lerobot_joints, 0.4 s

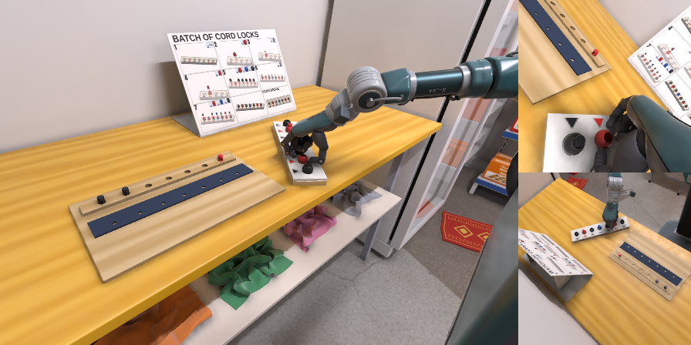R joints 117 82 -126 123 -111 47 -148, 476 -274 20, 1 0 -100, 96 28 1, 20, tips 17 22 106, 17 71 108, 6 43 74, -10 40 66, -21 39 59. Torso joints 531. Base. Camera 138 249 367, 57 -62 -53, -71 -70 4
{"j1.pos": 117.4, "j2.pos": 81.9, "j3.pos": -126.2, "j4.pos": 122.5, "j5.pos": -111.2, "j6.pos": 47.1, "j7.pos": -148.0, "grip.pos": 21, "thumb_x.pos": 16.8, "thumb_y.pos": 22.3, "thumb_z.pos": 106.1, "index_x.pos": 16.7, "index_y.pos": 71.1, "index_z.pos": 108.0, "middle_x.pos": 6.1, "middle_y.pos": 43.5, "middle_z.pos": 74.2, "ring_x.pos": -9.8, "ring_y.pos": 40.2, "ring_z.pos": 65.8, "little_x.pos": -21.2, "little_y.pos": 38.8, "little_z.pos": 59.2, "t1.pos": 530.5, "forward.pos": 0.0, "left.pos": 0.0, "turn_left.pos": 0.0}

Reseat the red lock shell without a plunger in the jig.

{"j1.pos": 116.8, "j2.pos": 81.7, "j3.pos": -126.5, "j4.pos": 122.4, "j5.pos": -111.5, "j6.pos": 46.6, "j7.pos": -147.6, "grip.pos": 20, "thumb_x.pos": 16.3, "thumb_y.pos": 22.7, "thumb_z.pos": 106.5, "index_x.pos": 16.6, "index_y.pos": 71.1, "index_z.pos": 107.9, "middle_x.pos": 5.8, "middle_y.pos": 43.8, "middle_z.pos": 74.0, "ring_x.pos": -9.9, "ring_y.pos": 40.3, "ring_z.pos": 66.0, "little_x.pos": -20.5, "little_y.pos": 38.9, "little_z.pos": 58.9, "t1.pos": 530.4, "forward.pos": 0.1, "left.pos": 0.0, "turn_left.pos": 0.0}
